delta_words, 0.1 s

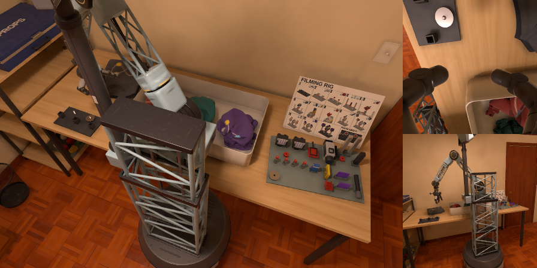R -556 954 1037, -1 100 1, 55 0 84, 58, tips 0 -42 165, 30 124 157, 0 40 168, -30 125 157. Base. Camera 1181, 0 79 61, 100 0 0

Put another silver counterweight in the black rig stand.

R right 94 up 6 away 28 cw 10t500500500i500499500m500500499r500500500 B500500500
